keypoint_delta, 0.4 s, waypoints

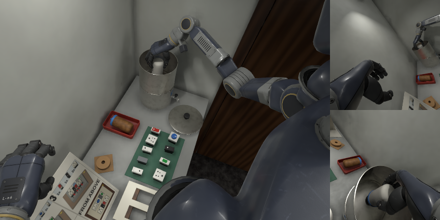R 28 669 734, -1 100 0, -100 -1 -3, 43, tips 15 17 124, 21 73 126, 4 77 125, -12 70 121, -28 71 109. L -209 454 159, -9 86 50, 15 51 -85, 43, tips 15 -18 124, 21 -76 125, 4 -76 125, -13 -77 122, -27 -79 110. Base. Camera 1638, 7 81 58, 100 -9 0

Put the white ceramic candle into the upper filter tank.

R502504500485500499515500501t502539487i499479495m501486496r501495499l500500500 L500500500t500500500i500500500m500500500r500500500l500500500 B500500500
